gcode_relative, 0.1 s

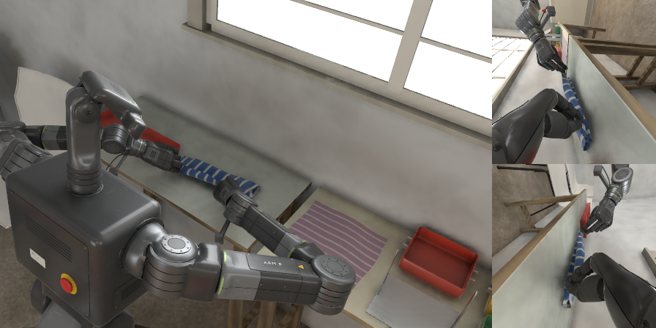R 488 -75 814, 74 2 -67, 4 100 8, 0, tips 15 42 125, 23 45 124, 7 50 126, -10 43 56, -22 42 50. L 487 160 814, 74 -7 -67, 0 99 -10, 0, tips 17 -42 125, 25 -52 126, 6 -47 125, -11 -43 56, -22 -42 50. Base. Camera -319 -608 1757, 65 41 -64, 58 -81 7

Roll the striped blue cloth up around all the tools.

T1 G91 G1 X-0.9 Y-1.1 Z-2.6 A-0.1 B0.5 C0.0 S0.0
T2 G91 G1 X-1.3 Y0.3 Z-2.5 A0.0 B0.5 C0.0 S0.3
